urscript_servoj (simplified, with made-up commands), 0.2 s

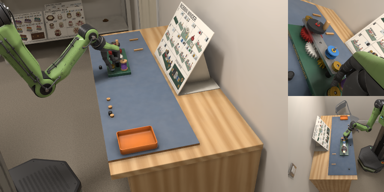R joints 14 -5 115 -92 -10, 520 -122 61, 0 -2 -100, 99 16 0, 5, tips 3 33 123, 21 61 125, 7 44 72, -10 41 64. Torso joints 700. Base. Camera -99 -1353 780, 45 70 -55, 82 -57 -6
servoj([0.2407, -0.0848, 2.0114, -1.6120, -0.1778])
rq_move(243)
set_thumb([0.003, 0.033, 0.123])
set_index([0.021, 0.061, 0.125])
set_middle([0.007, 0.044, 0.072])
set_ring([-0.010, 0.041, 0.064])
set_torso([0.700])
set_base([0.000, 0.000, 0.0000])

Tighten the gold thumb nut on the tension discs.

servoj([0.2403, -0.0845, 2.0168, -1.6167, -0.1755])
rq_move(255)
set_thumb([0.019, 0.046, 0.119])
set_index([0.018, 0.049, 0.121])
set_ring([-0.010, 0.041, 0.063])
set_base([0.000, 0.000, -0.0003])
